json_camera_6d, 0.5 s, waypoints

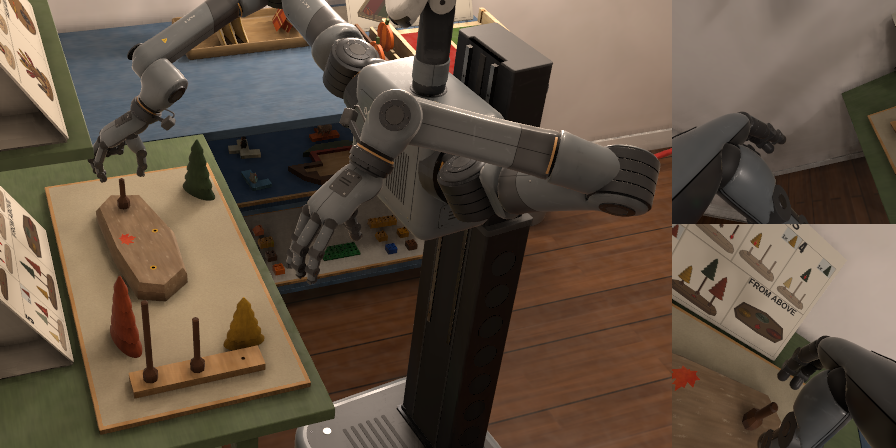R -453 -110 2059, -5 81 59, -97 9 -21, 61, tips 17 7 124, 27 84 125, 6 85 125, -13 41 66. L -14 36 1433, -5 81 59, 73 -37 57, 96, tips 17 13 122, 29 -106 123, 6 -107 125, -18 -107 121. Camera 1297, 5 -80 -59
{"right": {"position": [-0.453, -0.110, 2.059], "rotation": [0.220, 0.586, -0.780, -0.974, 0.089, -0.208], "gripper": 0.061, "thumb": [0.017, 0.007, 0.124], "index": [0.027, 0.084, 0.125], "middle": [0.006, 0.085, 0.125], "ring": [-0.013, 0.041, 0.066]}, "left": {"position": [-0.014, 0.036, 1.433], "rotation": [-0.683, -0.460, 0.567, 0.728, -0.374, 0.574], "gripper": 0.096, "thumb": [0.017, 0.013, 0.122], "index": [0.029, -0.106, 0.123], "middle": [0.006, -0.107, 0.125], "ring": [-0.018, -0.107, 0.121]}}

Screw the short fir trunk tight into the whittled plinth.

{"right": {"position": [-0.455, -0.080, 2.081], "rotation": [0.222, 0.579, -0.785, -0.974, 0.090, -0.209], "gripper": 0.022, "thumb": [0.017, 0.027, 0.124], "index": [0.025, 0.065, 0.125], "middle": [0.006, 0.066, 0.125], "ring": [-0.013, 0.041, 0.066]}, "left": {"position": [-0.014, 0.036, 1.433], "rotation": [-0.683, -0.460, 0.567, 0.728, -0.374, 0.574], "gripper": 0.096, "thumb": [0.017, 0.013, 0.122], "index": [0.029, -0.106, 0.123], "middle": [0.006, -0.107, 0.125], "ring": [-0.018, -0.107, 0.121]}}
